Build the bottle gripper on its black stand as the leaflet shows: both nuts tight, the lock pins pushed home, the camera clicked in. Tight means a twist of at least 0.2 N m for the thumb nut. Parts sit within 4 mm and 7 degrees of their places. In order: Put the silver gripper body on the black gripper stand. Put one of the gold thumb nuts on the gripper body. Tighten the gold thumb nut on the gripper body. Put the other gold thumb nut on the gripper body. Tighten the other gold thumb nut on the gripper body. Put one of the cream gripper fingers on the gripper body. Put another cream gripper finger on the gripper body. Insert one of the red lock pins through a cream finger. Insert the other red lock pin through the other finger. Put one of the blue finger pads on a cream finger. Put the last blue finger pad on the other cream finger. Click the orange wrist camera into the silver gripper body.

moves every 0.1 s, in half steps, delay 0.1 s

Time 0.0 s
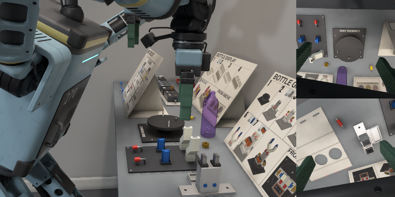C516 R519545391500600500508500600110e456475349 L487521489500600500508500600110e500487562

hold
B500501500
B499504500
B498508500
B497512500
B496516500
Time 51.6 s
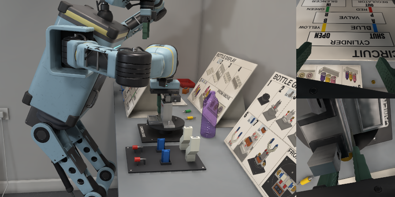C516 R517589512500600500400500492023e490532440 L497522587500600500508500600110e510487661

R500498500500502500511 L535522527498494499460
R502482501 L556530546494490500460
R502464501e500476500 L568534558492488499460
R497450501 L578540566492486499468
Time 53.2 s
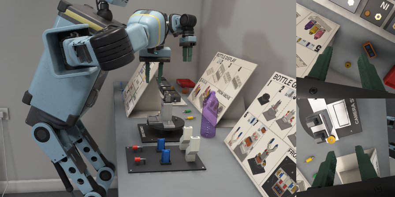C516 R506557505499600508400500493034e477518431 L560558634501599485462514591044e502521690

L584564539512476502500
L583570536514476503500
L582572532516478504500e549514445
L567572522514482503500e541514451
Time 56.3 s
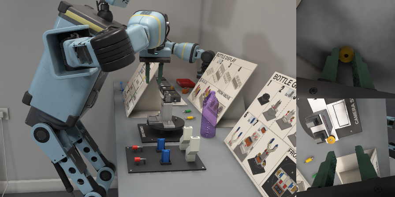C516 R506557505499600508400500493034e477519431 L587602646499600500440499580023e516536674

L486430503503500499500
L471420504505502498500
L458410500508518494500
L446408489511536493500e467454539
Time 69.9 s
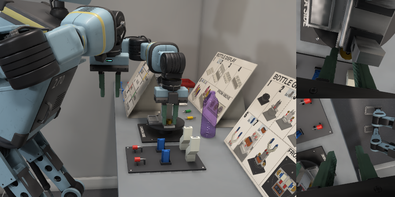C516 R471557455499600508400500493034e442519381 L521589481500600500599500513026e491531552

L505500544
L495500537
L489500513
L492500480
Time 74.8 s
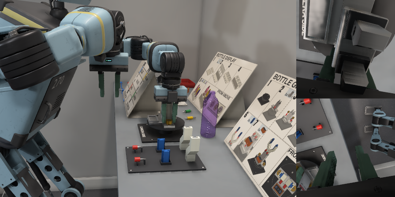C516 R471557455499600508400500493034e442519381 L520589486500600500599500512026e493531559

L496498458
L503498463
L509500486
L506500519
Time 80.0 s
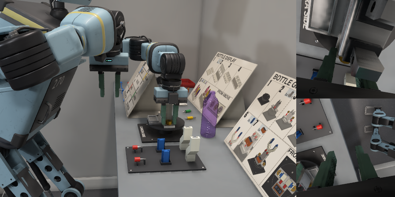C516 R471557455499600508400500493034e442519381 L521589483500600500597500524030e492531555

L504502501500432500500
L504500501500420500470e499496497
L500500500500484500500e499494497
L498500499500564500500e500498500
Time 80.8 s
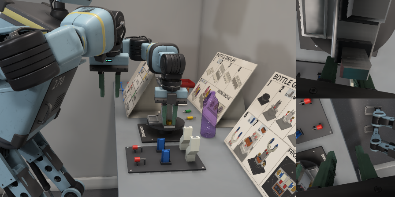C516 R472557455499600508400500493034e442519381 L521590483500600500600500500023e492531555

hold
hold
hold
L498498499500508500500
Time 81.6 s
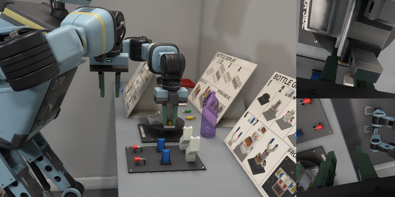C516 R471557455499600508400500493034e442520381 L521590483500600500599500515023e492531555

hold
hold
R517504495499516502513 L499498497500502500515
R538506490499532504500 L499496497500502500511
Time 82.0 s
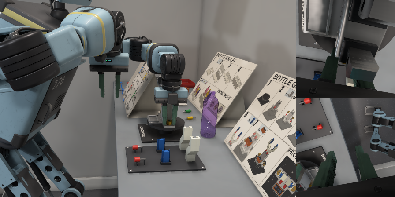C516 R473557455499600508400499498034e442520382 L520590483500600500599499511032e492531554

R554506485499552504500 L500480500
R562506482498568506500e512496508 L502458501
R564506481498578506500e512492508 L502438501498500499500
R566504481496580505500 L499422502495500496500
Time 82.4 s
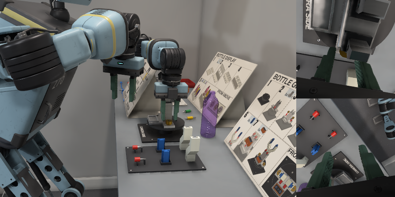C516 R486558451498600507410495544047e445519383 L521581483501600500599499510034e492526555

R562506482496580505500 L495412507490500492500e504452536
R562504482497580503500 L495398515481500487500e508444560
R560506481499580504500 L492404533473500482500
R562508480499582504500 L489414554467500480500
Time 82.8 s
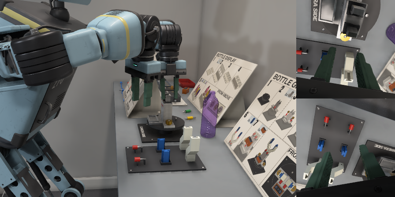C516 R497560447498600506444494583047e448518386 L520564485508599490599493511034e493518562

R564502481497582503500e521490518 L491424573466500482500
R562504482499580504500e524490521 L494440589472502490500
R561504479499580504500e524494521 L497450597477502498500
R559508479499580504500e524498521 L499456597483502505500
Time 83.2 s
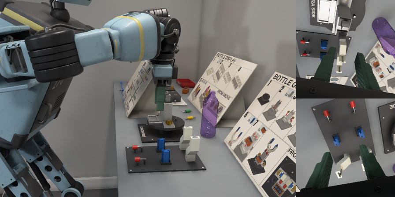C516 R512561442498600506510494599047e454518390 L518547504519592466598485513034e493516596

R559510479499582504500e520496520 L502456601490502509500
R558512480499582504500 L503454603498502512500
R557512482497580503500 L506450602500504511500
R554516481497580503500 L508446603502504511500
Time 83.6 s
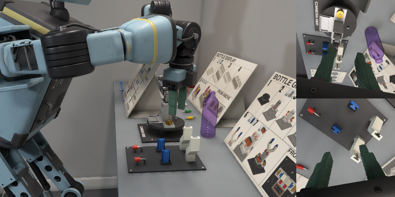C516 R523563438498600506559496580047e458517394 L519538524513592462599491512034e488515611

R551520482499580502500 L507444598502502511500e471480547
R547526483499580502500 L505444593503500510500
R536532488499572502500 L504442589502500507500
R524540494499558504500 L504444584
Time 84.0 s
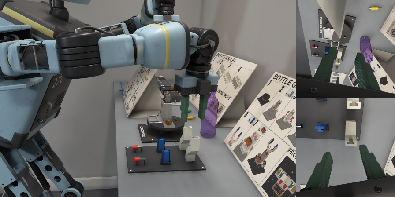C516 R534568434499600505594499533047e464519400 L520526545506593463599498511034e482512621

R511538498499532502500 L502450565501502503500
R503538499e501510498 L499462544
R498524499499502497500 L500480523e492488506
hold
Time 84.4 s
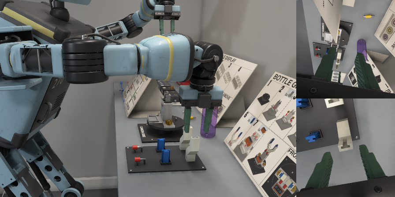C516 R536576434499600505599500513047e465522401 L521517558504593463600500510034e478509626

R500498500 L500498500
hold
hold
hold
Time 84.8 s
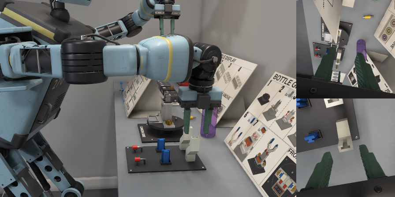C516 R536576434500600505599500513047e465522401 L521516558504593463599500510034e477508626

hold
L501502498
hold
L500502500
hold
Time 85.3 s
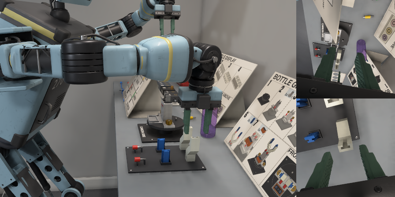C516 R536576434500600505599500513047e465522401 L521517557504593463600500510034e478509626

hold
R499520504
R500540506499500502500
R501546504
R501538504
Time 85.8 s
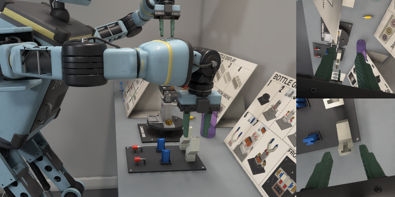C516 R536582435499600504599501513047e466525402 L521517557504593463599500510034e477509626

R499524502
hold
R500500500
R500500500500500500460
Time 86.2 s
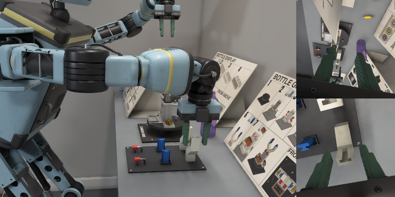C516 R536586435499600504599501513047e466527402 L521517557504593463599500510034e477509626

R500500500500500500460
R500500500500500500460
R500500500500500500470
hold
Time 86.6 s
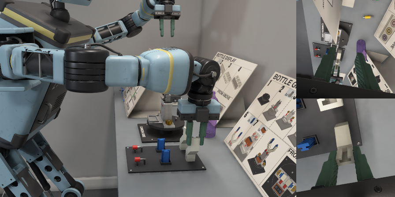C516 R536586435499600504599501513026e466527402 L521517557504593463599500510034e477509626

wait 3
R500482500
R500460500500498500500
R500442500501490498500e499470502
R497434501501478498500e497466501
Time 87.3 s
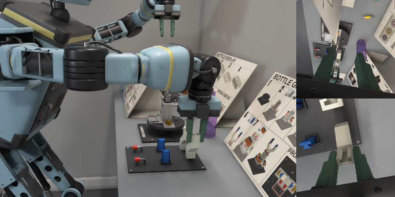C516 R536580435499600505599501514026e466524401 L521517557504593463599500510034e477508626

R492420504503456499500e494464500
R486414510503436497500e492466497
R484418522503426492500e494468498
R478438531502422494500e492478497
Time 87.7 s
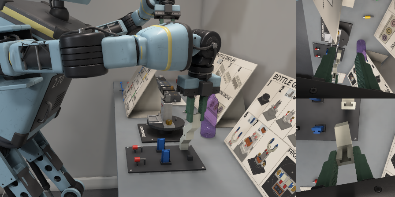C516 R534563437500600506587497549026e464516401 L521517557504593463599500510034e477508627

R478446539503420492500e497480501
R477456545503420492500e501484504
R479462552501420492500
R479468558500422494500
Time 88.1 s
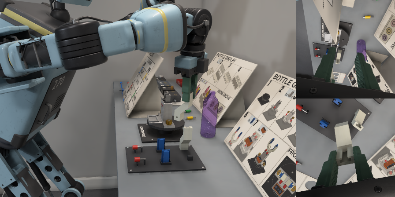C516 R529552445502600508544492590026e464513402 L521516557504593463599499510034e477509626

R480472563498422493500
R481474570498420493500
R484476575498420495500e521484537
R484480579498422495500e523482542
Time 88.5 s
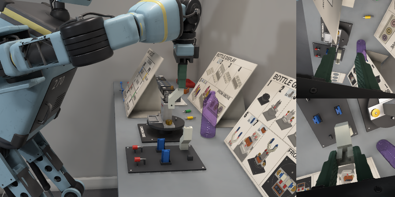C516 R525546460502600508485493599026e468510408 L521517557504593463599500510034e477509626

R483482583496422494500
R482484587495420496500
R482488591494422498500
R483488596495422496500
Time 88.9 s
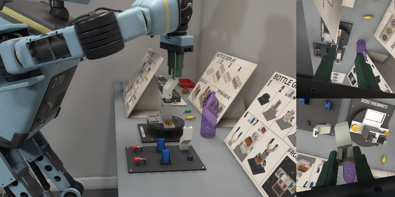C516 R522542476502600506438497578026e472509416 L521517557504593463599500510034e477508627

R484490598494420498500e524488576
R486492599494422498500e521484584
R488494591494424498500
R492500576496430499500
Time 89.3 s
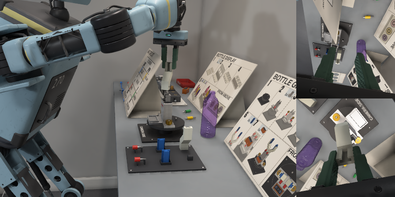C516 R519540497501600502405500531026e478506433 L521517557504593463599500510034e477508626

R497508550498446499500
R499522525497466501500
R501528509500484500500
R499530502500494500500
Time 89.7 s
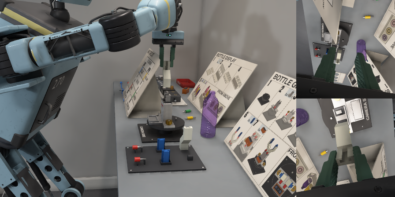C516 R518542508500600500400500490026e480508444 L521517557504593463599500510034e477509626

R499520497
R500506500
hold
hold
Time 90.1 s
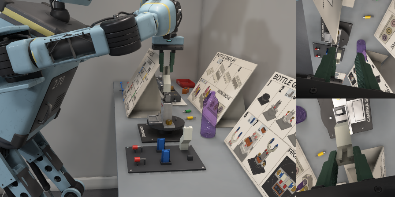C516 R518546509500600500401500488026e481510443 L521517557504593463599500510034e477509626

hold
R500502500
R500506500501500498500
R500510500
R500512500
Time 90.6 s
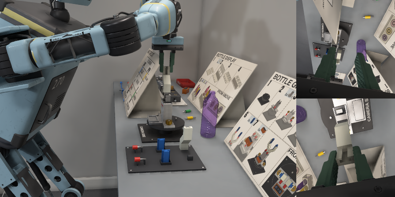C516 R518547509501600500401501488026e481510443 L521517557504593463599500510034e477509626

R500512500
R500512500
R499512502
R499512502e499498497
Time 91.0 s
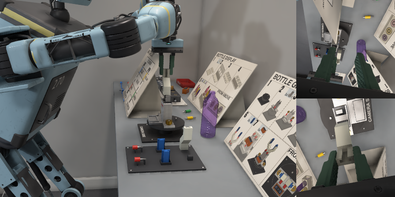C516 R518549509501600500401501488026e481512442 L521517557504593463599500510034e477509626

R499510502
R499510502502500501500
R499514502
R499512502
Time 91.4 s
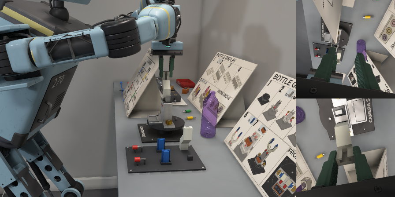C516 R518552509501600500401501488026e481512442 L521517557504593463599500510034e477508627

R499512502
R499510502
hold
hold
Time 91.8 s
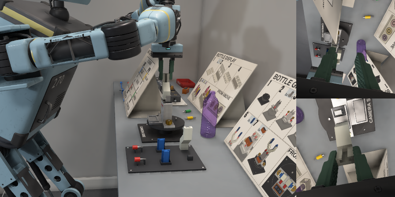C516 R518553509501600500401501488026e481513442 L521517557504593463599500510034e477508627

R500500500500500500500
hold
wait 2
R500500500500500500515
hold
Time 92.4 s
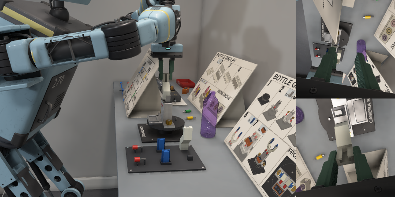C516 R518553509501600500401501488026e481513442 L521517557504593463599500510034e477508627

hold
hold
hold
R502488501
R502472501502500501500
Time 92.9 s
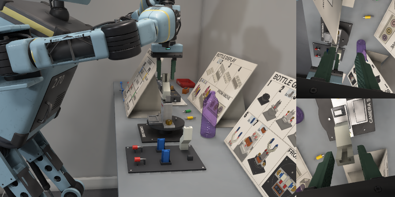C516 R518553509501600500401501488041e481513442 L521517557504593463599500510034e477508627

R503460499
R503460492499500502505
R512466472499500504500
R523474442500500506500e490476473 Le500500500
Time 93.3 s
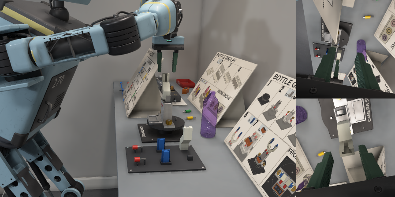C516 R519545506500600500401499488046e481509442 L521517558504593463599500510034e477508627

R532486416502500507500e488476455
R537500403502500507500e486494444
R535518398
R530534398
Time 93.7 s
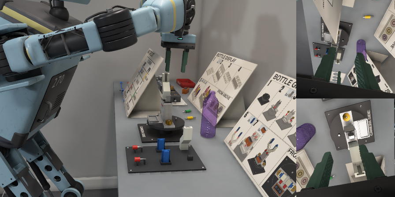C516 R525544489495600501401495488046e478506434 L521517557504593463599500510034e477508627

R528544399503498499500
R526552403503498497500
R525562407504500495500e479532435
R521572412502500494500e475534438
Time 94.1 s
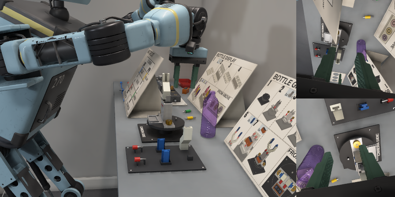C516 R531554468496600503401497487046e475514420 L521517557504593463599500510034e477508627

R515576429501500496500e479538452
R511574451501500496500e486536467
R507566475
R501554492
